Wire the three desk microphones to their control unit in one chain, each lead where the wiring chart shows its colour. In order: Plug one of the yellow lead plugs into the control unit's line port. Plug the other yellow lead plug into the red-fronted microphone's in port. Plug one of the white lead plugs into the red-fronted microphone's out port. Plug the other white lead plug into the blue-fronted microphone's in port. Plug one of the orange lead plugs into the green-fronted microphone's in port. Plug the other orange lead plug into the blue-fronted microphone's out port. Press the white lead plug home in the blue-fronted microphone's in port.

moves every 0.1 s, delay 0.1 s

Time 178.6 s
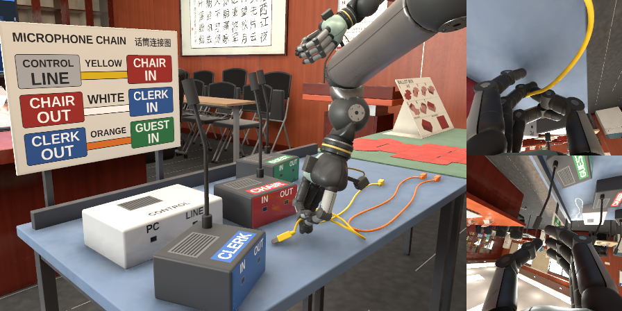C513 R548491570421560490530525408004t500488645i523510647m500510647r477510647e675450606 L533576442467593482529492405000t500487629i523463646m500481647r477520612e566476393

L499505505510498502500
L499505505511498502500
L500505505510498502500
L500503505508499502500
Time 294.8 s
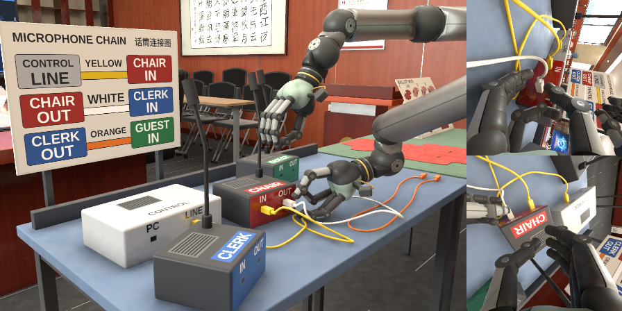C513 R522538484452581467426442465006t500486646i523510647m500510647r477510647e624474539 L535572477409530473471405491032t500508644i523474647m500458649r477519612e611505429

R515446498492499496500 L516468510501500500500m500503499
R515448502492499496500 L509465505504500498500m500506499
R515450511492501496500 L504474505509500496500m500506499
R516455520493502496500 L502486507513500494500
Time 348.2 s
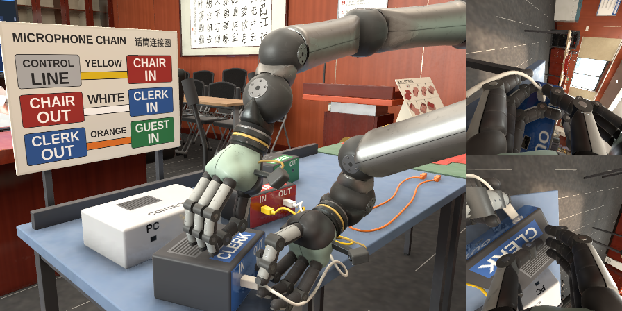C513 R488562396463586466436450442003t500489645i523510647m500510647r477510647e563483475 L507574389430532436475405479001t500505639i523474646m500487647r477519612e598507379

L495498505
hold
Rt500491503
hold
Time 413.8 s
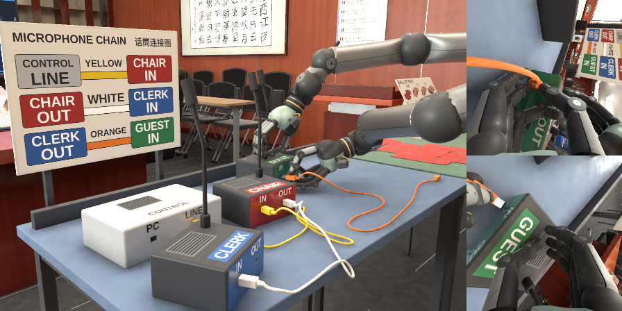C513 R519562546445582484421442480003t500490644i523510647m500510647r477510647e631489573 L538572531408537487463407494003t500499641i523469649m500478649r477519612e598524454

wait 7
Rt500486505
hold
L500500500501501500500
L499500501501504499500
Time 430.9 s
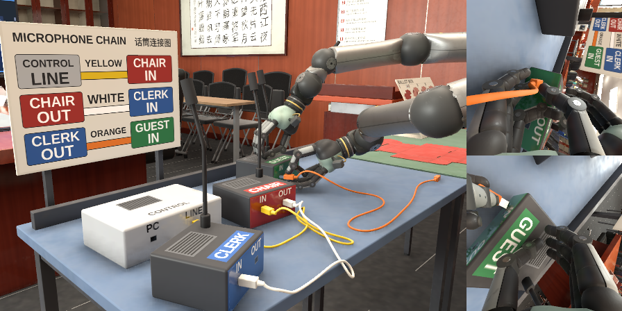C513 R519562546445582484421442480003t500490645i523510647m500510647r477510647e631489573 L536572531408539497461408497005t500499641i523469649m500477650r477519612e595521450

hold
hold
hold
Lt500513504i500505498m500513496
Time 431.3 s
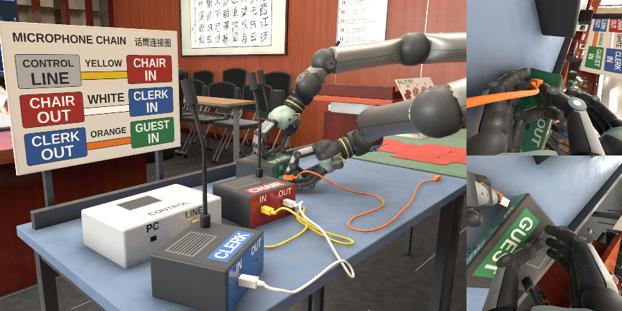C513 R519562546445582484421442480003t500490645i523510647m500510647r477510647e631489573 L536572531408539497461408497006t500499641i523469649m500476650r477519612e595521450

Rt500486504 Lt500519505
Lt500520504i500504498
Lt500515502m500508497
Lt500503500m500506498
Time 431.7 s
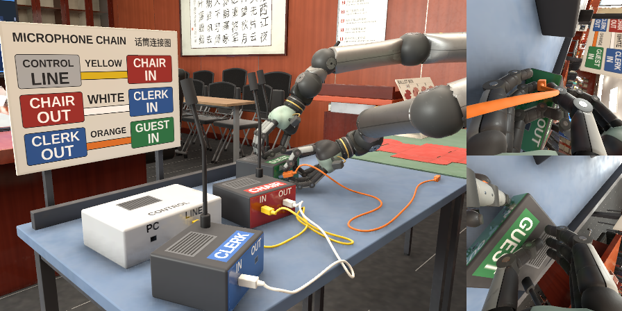C513 R519562546445582484421442480003t500490644i523510647m500510647r477510647e631489573 L536572531408539497461408497012t500515645i523473647m500485647r477519612e595521450

Lt500491499
Lt500487498m500503499
Lt500489498
Lt500493498
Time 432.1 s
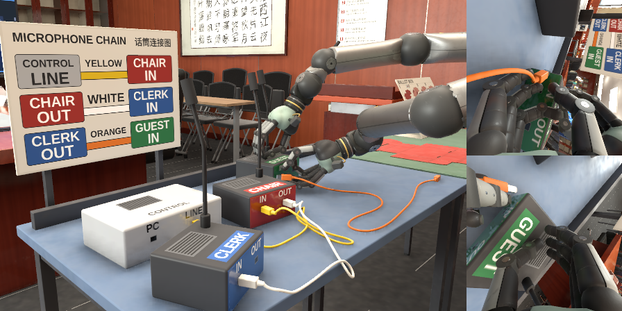C513 R519562546445582484421442480003t500490644i523510647m500510647r477510647e631489573 L536572531408539497461408497005t500513645i523474647m500490645r477519612e595521450

hold
hold
L504502499
L507503500
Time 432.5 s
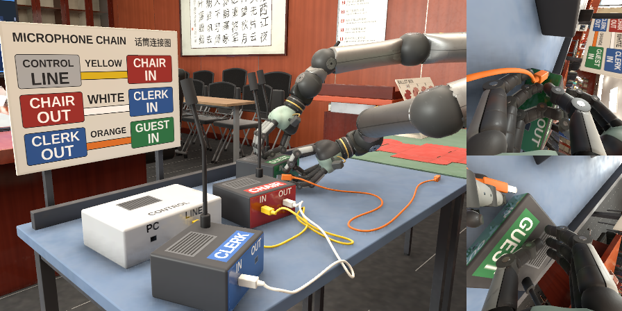C513 R519562546445582484421442480003t500490644i523510647m500510647r477510647e631489573 L536572531408539497461408497000t500507644i523474647m500491645r477519612e595521450

L509502502
L509500504
L509498505
L508496505
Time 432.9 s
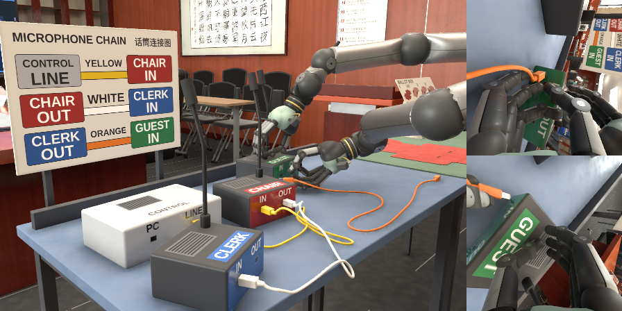C513 R519562546445582484421442480003t500490644i523510647m500510647r477510647e631489573 L540573532408539497461408497000t500507644i523474647m500491645r477519612e595522450

L508494505
L508493505
L508492504
L507491504
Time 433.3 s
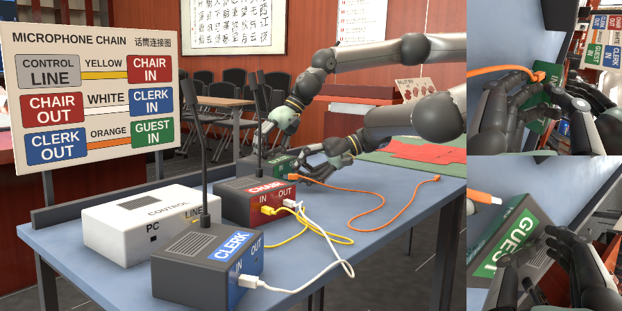C513 R519562546445582484421442480003t500490644i523510647m500510647r477510647e631489573 L543570534408540497461408497000t500507644i523474647m500491645r477519612e596524452

L504494502
hold
hold
hold
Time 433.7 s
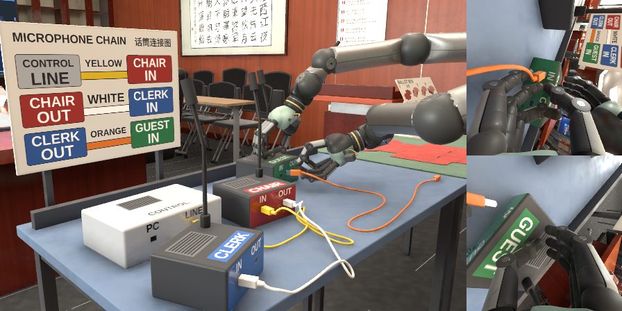C513 R519562546445582484421442480003t500490644i523510647m500510647r477510647e631489573 L545568535408540497461408497000t500507644i523474647m500491645r477519612e597525452

L503501498503498498500
L505502496507495496500
L507503494509492494500
L508503493511490493500
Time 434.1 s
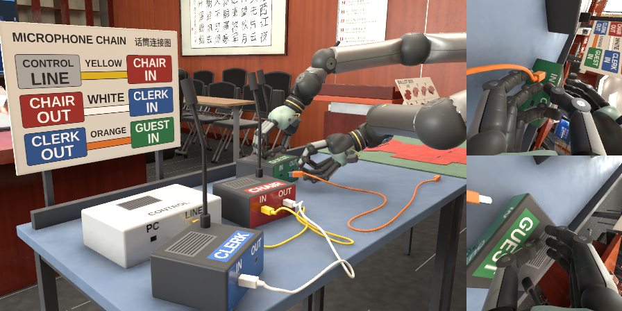C513 R519562546445582484421442480002t500490644i523510647m500510647r477510647e631489573 L546569534410544495457410489000t500507644i523474647m500491645r477519612e598527451

L509504492512490492500
L508505491513489492500
L506505491512489493500
L505506491512489492500
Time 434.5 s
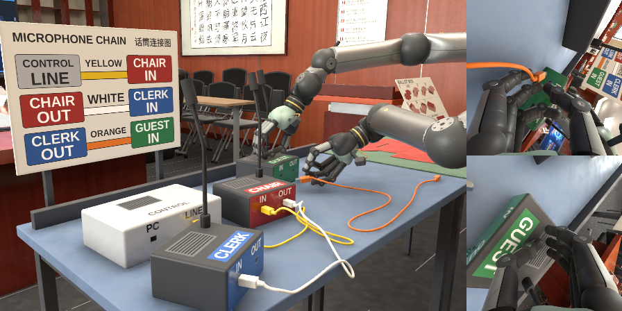C513 R519562546445582484421442480003t500490644i523510647m500510647r477510647e631489573 L550571531417556490450420466000t500507644i523474647m500491645r477519612e603536449

L505506491513489492500
L504506492513489492500
L503505494512489492500
L503503498512489493500
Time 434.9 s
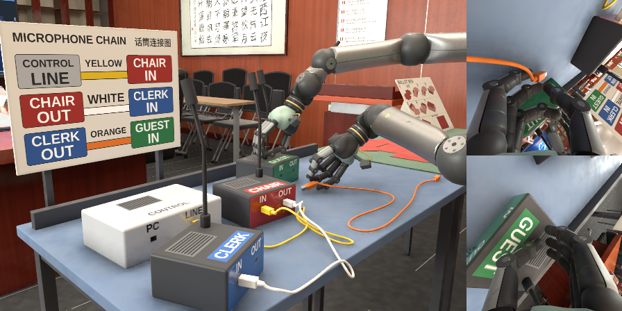C513 R519562546445582484421442480003t500490644i523510647m500510647r477510647e631489573 L552574527427567489449435444000t500507644i523474647m500491645r477519612e608543447

L501501501513489493500
L500500502513490492500
L500499502512490492500
Rt500485505 L500498502512489493500
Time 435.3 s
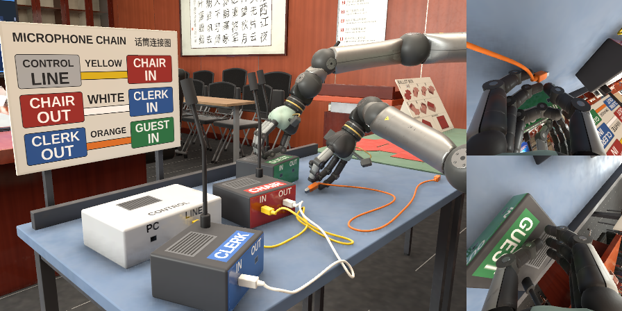C513 R519562546445582484421442480002t500490644i523510647m500510647r477510647e631489573 L552575528438578492452454425000t500507644i523474647m500491645r477519612e614549449

L500495500513489492500
Rt500485504 L500493497513489492500
L500492496512489492500
L500492496512490492500
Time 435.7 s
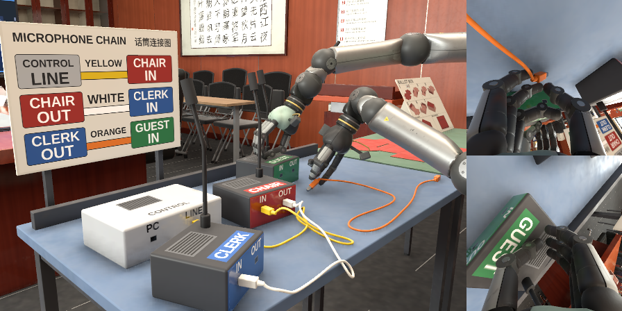C513 R519562546445582484421442480003t500489644i523510647m500510647r477510647e631489573 L552573528449586498462475411000t500507644i523474647m500491645r477519612e619552453

L500494494512490493500
L501497493512489493500
L501501492512489492500
Rt500486505 L501503492511490493500
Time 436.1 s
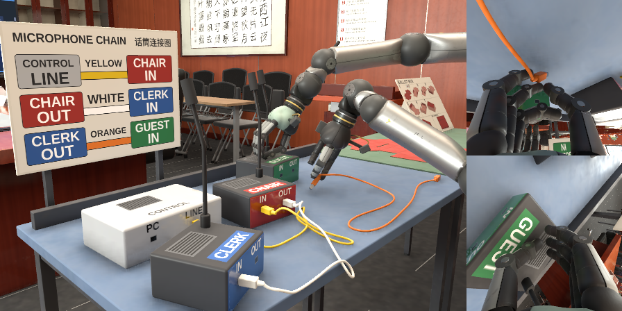C513 R519562546445582484421442480003t500489644i523510647m500510647r477510647e631489573 L553571525459591507475496403000t500507644i523474647m500491645r477519612e625556456

L501504494509492495500
L501503495507494496500
hold
hold
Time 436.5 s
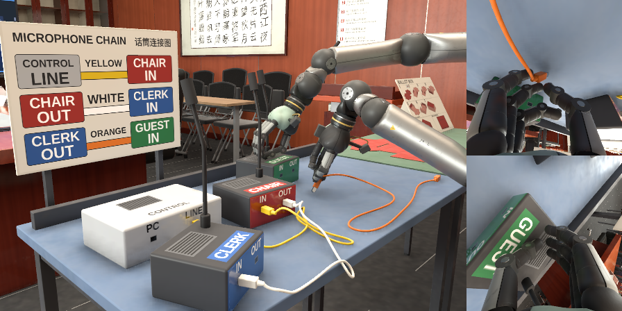C513 R519562546445582484421442480003t500489644i523510647m500510647r477510647e631489573 L553573523465593514486510402000t500507644i523474647m500491645r477519612e631558458

hold
Rt500486506
Lt500506502i500489500m500494501
Lt500506501i500483501m500489501
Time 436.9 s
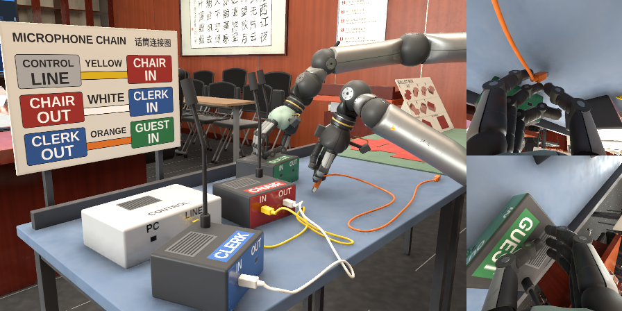C513 R519562546445582484421442480003t500489644i523510647m500510647r477510647e631489573 L553573523465593514486510402000t500507644i523473647m500491645r477519612e631558458

Lt500505501i500483501m500489501
Li500483500m500488501
Li500483499m500488501
Li500486499m500488501
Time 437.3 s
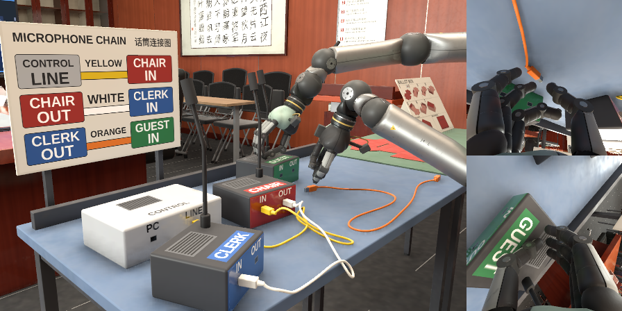C513 R519562546445582484421442480003t500490645i523510647m500510647r477510647e631489573 L553573523465593514486510402016t500513645i523455648m500479646r477519612e631558458

Li500490499m500488500
Li500493500m500492500
Rt500486504 Li500494500
Li500494500
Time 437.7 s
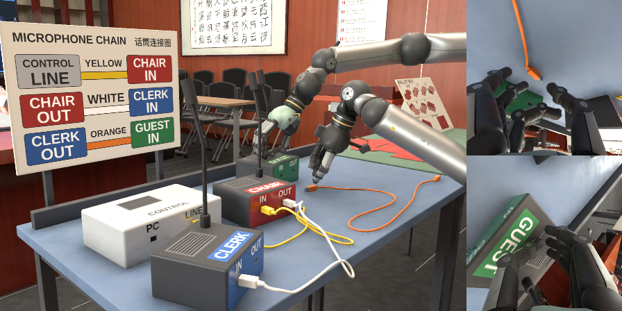C513 R519562546445582484421442480003t500490645i523510647m500510647r477510647e631489573 L553573523465593514486510402030t500513645i523438647m500465647r477519612e631558458

Li500494500
Li500495500
hold
Lt500493498i500505500
Li500504500
Li500504500
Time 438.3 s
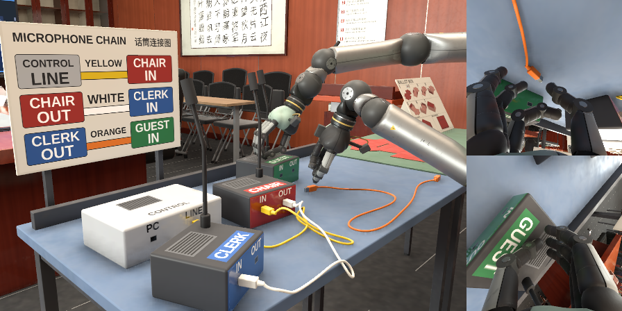C513 R519562546445582484421442480002t500490644i523510647m500510647r477510647e631489573 L553573523465593514486510402028t500510644i523435647m500464647r477519612e631558458

Li500505500
hold
Li500505500
Rt500485505
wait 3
L501501500501496500500
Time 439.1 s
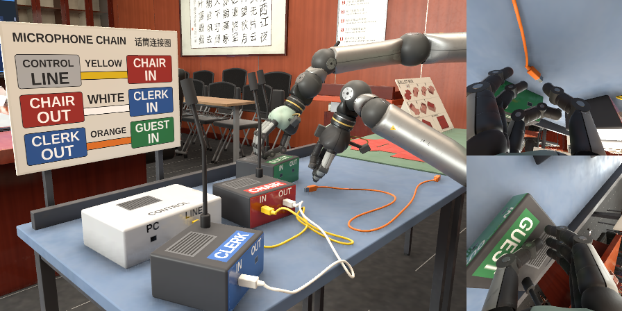C513 R519562546445582484421442480002t500490644i523510647m500510647r477510647e631489573 L553573523465593514486510402024t500506643i523442647m500464647r477519612e631558458

L501502502502492500500
L502501503502488501500
L502501503502484501500
L502501504503482502500
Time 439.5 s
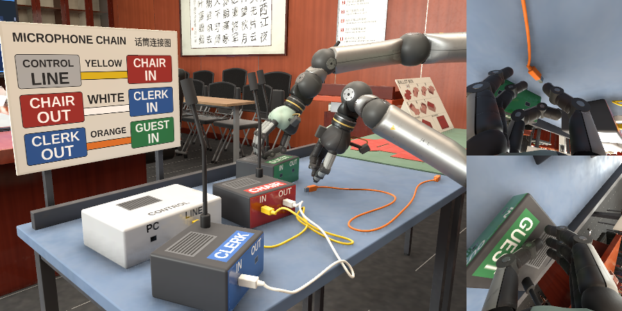C513 R519562546445582484421442480002t500490644i523510647m500510647r477510647e631489573 L554573524463592512496512401024t500506643i523442647m500464647r477519612e630558457

Rt500485504 L502501506503482502500
L502502506503482501500
L502501506503482501500
L502501505503483502500
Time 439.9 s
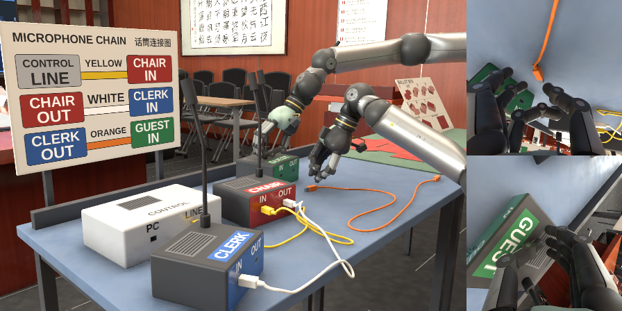C513 R519562546445582484421442480003t500489644i523510647m500510647r477510647e631489573 L554574526459591505523516404024t500506643i523442647m500464647r477519612e625556454

L502502504503484502500
L502502503502487501500
L501500503501490500500
L501500501501495500500
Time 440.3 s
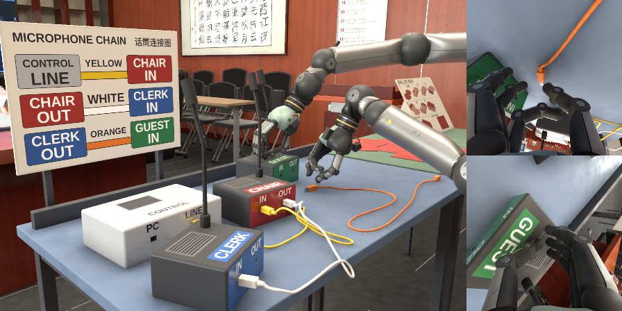C513 R519562546445582484421442480003t500489644i523510647m500510647r477510647e631489573 L555575528456590498545520413024t500506643i523442647m500464647r477519612e621553454

Rt500486505
hold
hold
L500507501
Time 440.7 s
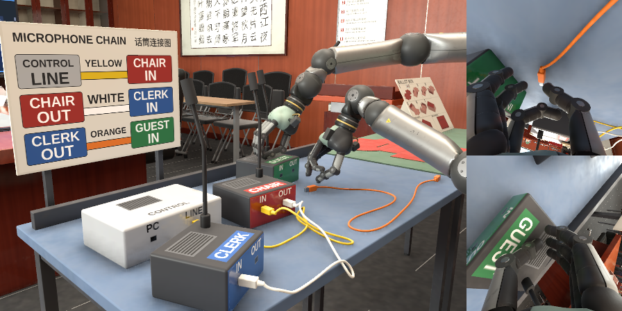C513 R519562546445582484421442480003t500489644i523510647m500510647r477510647e631489573 L555575529456590497549521415024t500506643i523442647m500464647r477519612e620552455

L500513502
Rt500486506 L500515501500500499500
L500512500
L500507499
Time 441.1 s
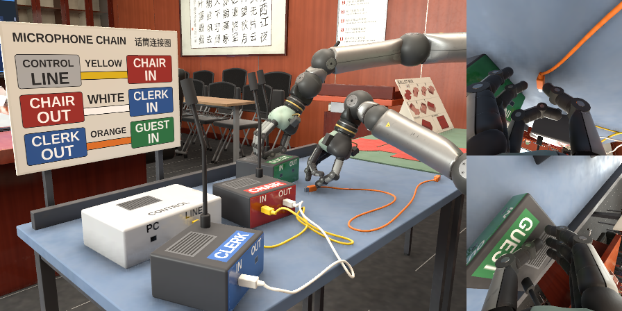C513 R519562546445582483421442480003t500489644i523510647m500510647r477510647e631489573 L555579529457590497549521415024t500506643i523442647m500464647r477519612e621553455

hold
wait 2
L500501500
L499502500
Rt500485504
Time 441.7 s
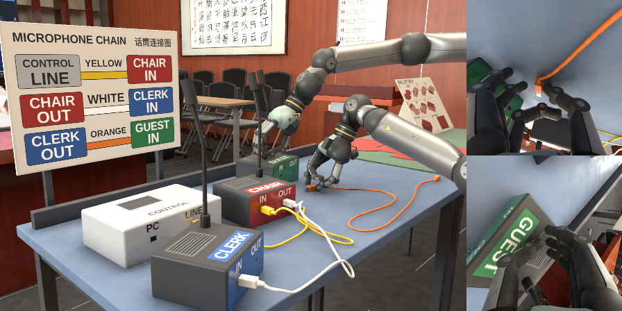C513 R519562546445582484421442480003t500490645i523510647m500510647r477510647e631489573 L555581529457590497549521415024t500506643i523442647m500464647r477519612e622554454

Lt500500501
Lt500501502
Lt500502502
hold
Lt500504502
Lt500503501m500510500
Lt500500499m500510501
Lt500498498m500510501
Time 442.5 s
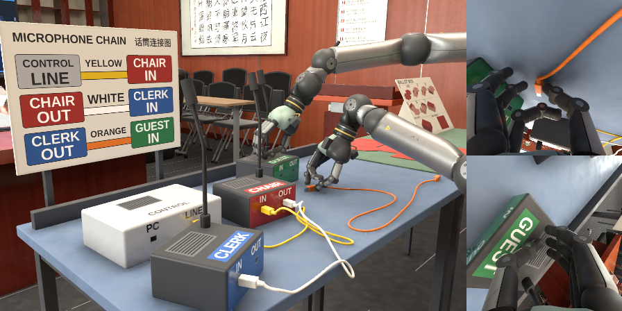C513 R519562546445582483421442480003t500490644i523510647m500510647r477510647e631489573 L555581529457590497549521415022t500506643i523442647m500466647r477519612e622553455

Lt500498498m500510501
L500501500m500511500
Lm500512499
Lt500500501m500513497
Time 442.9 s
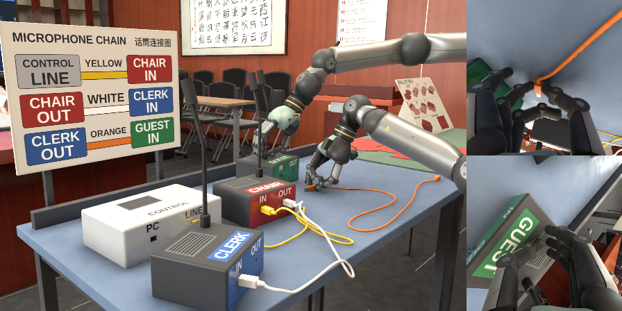C513 R519562546445582483421442480003t500490644i523510647m500510647r477510647e631489573 L555582529457590497549521415009t500504642i523442647m500477648r477519612e622554455

Lt500501502
Lt500501503
hold
hold
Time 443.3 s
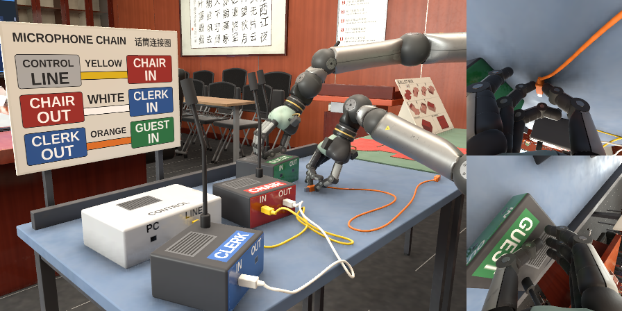C513 R519562546445582483421442480003t500490644i523510647m500510647r477510647e631489573 L555581530457590497549521415008t500505643i523442647m500480649r477519612e622553455

Lt500500501
hold
L500502498t500499499
L500497499t500499498
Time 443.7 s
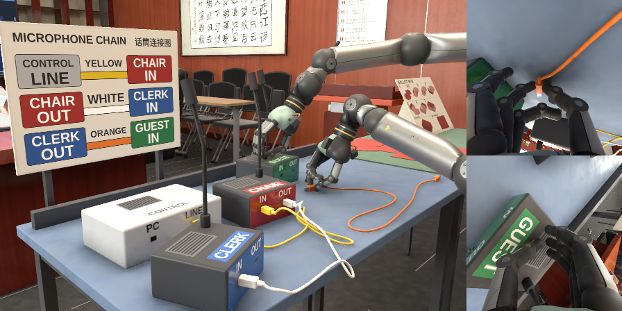C513 R519562546445582483421442480003t500490644i523510647m500510647r477510647e631489573 L555581530457590497549521415008t500505644i523442647m500480649r477519612e622553455

L499492499t500499497
L499485500t500498496
L500481499t500496496
L500481499t500494496
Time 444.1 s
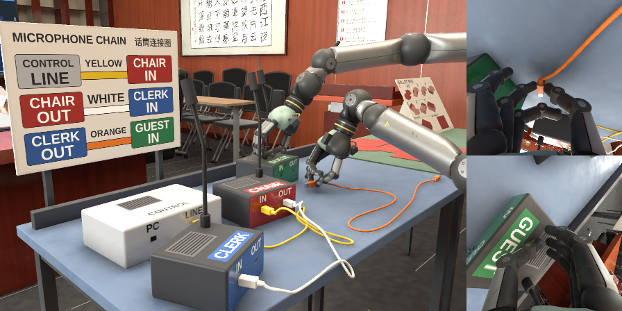C513 R519562546445582483421442480003t500490644i523510647m500510647r477510647e631489573 L555577529457590497549521415008t500508642i523442647m500482648r477519612e621553455

L501486499t500492497
L501492499
hold
hold
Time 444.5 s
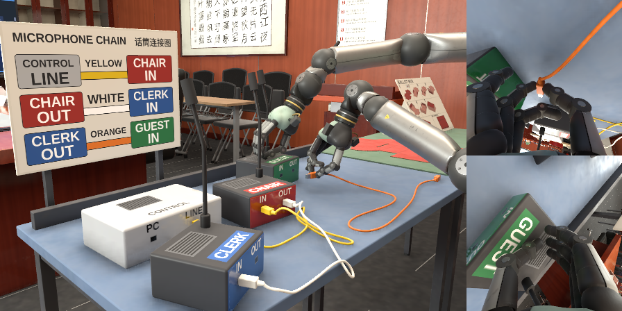C513 R519562546445582483421442480003t500490644i523510647m500510647r477510647e631489573 L555572529457590497549521415008t500506642i523442647m500481648r477519612e620551456

hold
Lt500501503i500515501
Lt500502504i500517501
Lt500501504i500517501
Lt500498501i500517499
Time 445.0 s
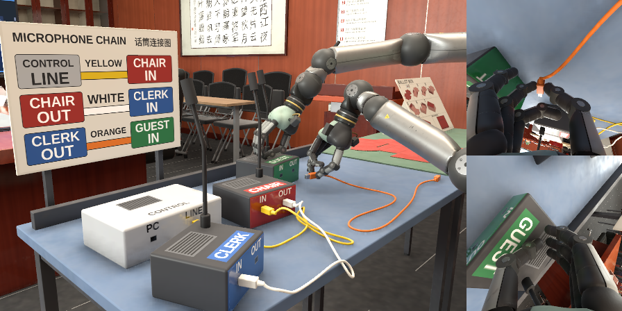C513 R519562546445582483421442480003t500490644i523510647m500510647r477510647e631489573 L555572529457590497549521415009t500509645i523453648m500482648r477519612e620551456

Lt500494498i500516499
Rt500486505 Lt500490494i500515499
Lt500488491
hold
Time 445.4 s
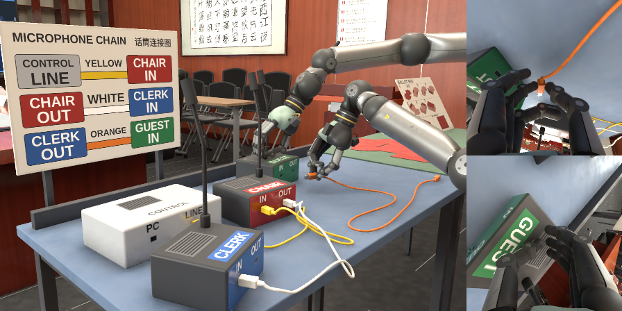C513 R519562546445582483421442480003t500490644i523510647m500510647r477510647e631489573 L555572529457590497549521415009t500509646i523472647m500482648r477519612e620551456

hold
hold
hold
L499499499498502500500
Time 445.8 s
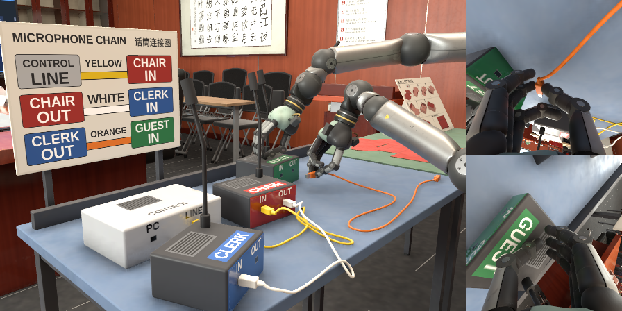C513 R519562546445582483421442480003t500490644i523510647m500510647r477510647e631489573 L555572529457590497549521415007t500504641i523477647m500479649r477519612e620551456

L499499499494504500500
Rt500486504 L498499499490506501500
L498498499488507501500
L498498499486507501500
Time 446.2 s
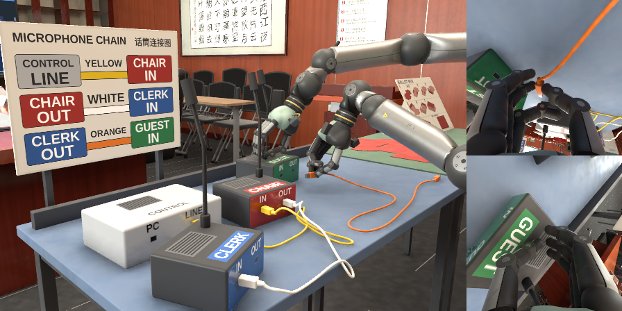C513 R519562546445582484421442480003t500490644i523510647m500510647r477510647e631489573 L554572529456589492544514411007t500504641i523477647m500479649r477519612e618550457

L498498499485508501500
L497498498485509500500
Rt500486505 L497498499485509500500
L498498499485509501500
